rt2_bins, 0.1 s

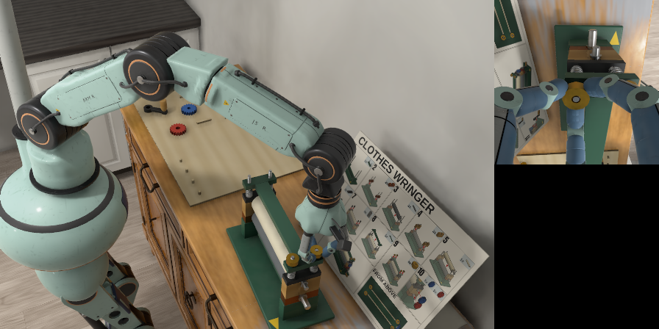R 382 -520 216, 0 0 -100, -81 58 0, 19, tips 0 -18 146, 16 7 145, -15 7 145. Base. Camera -50 -1070 1061, 33 67 -67, 90 -44 1

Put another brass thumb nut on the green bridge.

0 128 128 128 128 129 147 219 128 124 129 132 130 129 125 130 129 128 128 128
